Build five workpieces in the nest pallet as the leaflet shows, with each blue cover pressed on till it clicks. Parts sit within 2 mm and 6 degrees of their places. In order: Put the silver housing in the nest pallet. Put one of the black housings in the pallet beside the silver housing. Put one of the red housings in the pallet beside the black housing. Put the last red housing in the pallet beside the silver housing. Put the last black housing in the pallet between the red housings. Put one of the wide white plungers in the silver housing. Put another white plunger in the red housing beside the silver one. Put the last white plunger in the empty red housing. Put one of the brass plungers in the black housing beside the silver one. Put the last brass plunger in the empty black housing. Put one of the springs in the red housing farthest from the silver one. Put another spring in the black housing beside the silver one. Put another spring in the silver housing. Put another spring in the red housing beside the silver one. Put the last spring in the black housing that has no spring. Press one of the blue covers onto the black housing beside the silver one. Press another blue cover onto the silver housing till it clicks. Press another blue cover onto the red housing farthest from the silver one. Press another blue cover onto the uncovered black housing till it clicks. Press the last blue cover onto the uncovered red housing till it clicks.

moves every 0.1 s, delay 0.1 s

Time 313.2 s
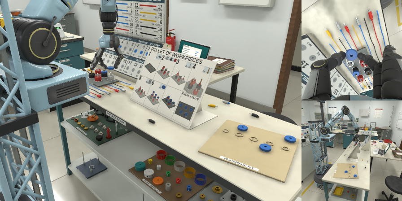C524 R445609618498600498402498480034t500470676i530603673m500527678r470599675e462459537

R491504543t500506498i500506496m500492498r500501499
R494510533i500507495m500493498r500502498
R495516521i500508494r500503498
R498520511m500492498r500501499
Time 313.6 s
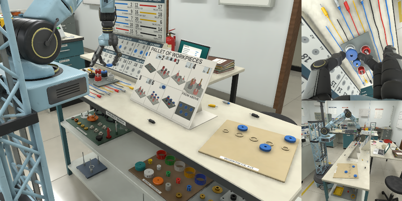C524 R441611637498600498402497479034t500470676i530604673m500528678r470600674e460470548

R500519504r500499500
R502513502t500505499m500492498r500499500
R502508501501500500500t500503499i500508494m500494498r500503498
Ri500510493r500507497
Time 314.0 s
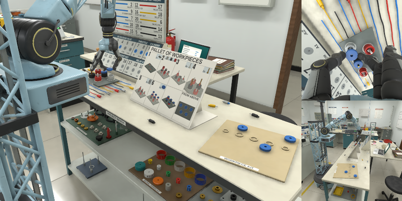C524 R440618640498600499402497480034t500470676i530605672m500528678r470600674e459476553

Ri500510493m500494499r500508496
Rt500504499i500509493
Ri500507495m500495499r500503498
R500500500
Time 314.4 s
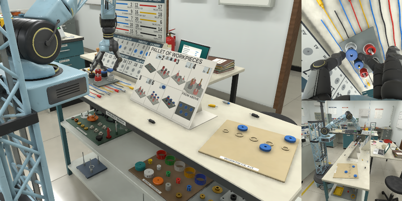C524 R441619640498600499402498480035t500470676i530610669m500528678r470607670e460476553

R501501500
R501502500501500499500
R501503500
R499503500500500499500
